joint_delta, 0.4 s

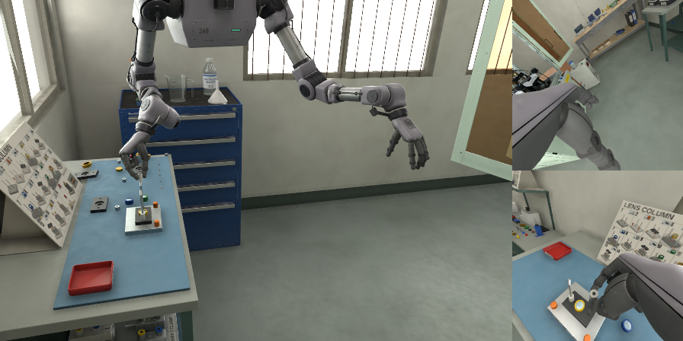R joints -40 1 121 -37 -63 110, 249 -365 157, 42 8 -91, 3 -100 -8, 1, tips 15 35 124, 21 58 125, 5 45 63, -12 43 56, -28 40 50. L joints 21 21 78 22 -63 -5, 592 425 198, 0 0 -100, -100 0 0, 96, tips 15 12 123, 26 -105 124, 5 -106 125, -16 -106 122, -40 -102 103. Torso joints 707. Base. Camera 1429 -627 703, -79 46 -41, 49 87 3

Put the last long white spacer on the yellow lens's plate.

R502500487497509507499t503513496i499487494m500500500r500500500l500500500
